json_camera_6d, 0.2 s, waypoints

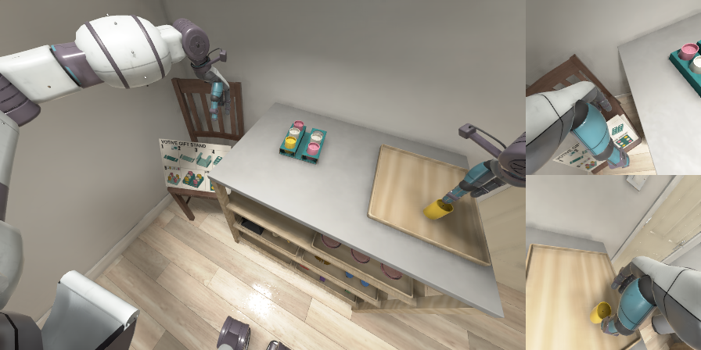R 543 49 478, 0 62 79, 93 -28 22, 67, tips 22 14 153, 30 101 155, 6 102 155. L -168 -251 711, -3 87 49, -23 47 -85, 68, tips 22 2 154, 22 -118 154, 9 -54 93. Base. Head 22 52. Camera 1374, 0 -62 -79
{"right": {"position": [0.543, 0.049, 0.478], "rotation": [-0.362, -0.735, 0.573, 0.932, -0.284, 0.224], "gripper": 0.067, "thumb": [0.022, 0.014, 0.153], "index": [0.030, 0.101, 0.155], "middle": [0.006, 0.102, 0.155]}, "left": {"position": [-0.168, -0.251, 0.711], "rotation": [0.973, 0.136, -0.187, -0.230, 0.472, -0.851], "gripper": 0.068, "thumb": [0.022, 0.002, 0.154], "index": [0.022, -0.118, 0.154], "middle": [0.009, -0.054, 0.093]}, "base": [0.000, 0.000, 0.000], "head": [0.385, 0.909]}

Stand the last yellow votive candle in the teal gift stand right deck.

{"right": {"position": [0.547, 0.052, 0.477], "rotation": [-0.375, -0.732, 0.569, 0.927, -0.294, 0.232], "gripper": 0.068, "thumb": [0.022, 0.014, 0.153], "index": [0.030, 0.101, 0.155], "middle": [0.006, 0.102, 0.155]}, "left": {"position": [-0.168, -0.250, 0.712], "rotation": [0.971, 0.145, -0.191, -0.237, 0.474, -0.848], "gripper": 0.067, "thumb": [0.022, 0.002, 0.154], "index": [0.022, -0.118, 0.154], "middle": [0.009, -0.054, 0.092]}, "base": [0.000, 0.000, 0.000], "head": [0.383, 0.907]}
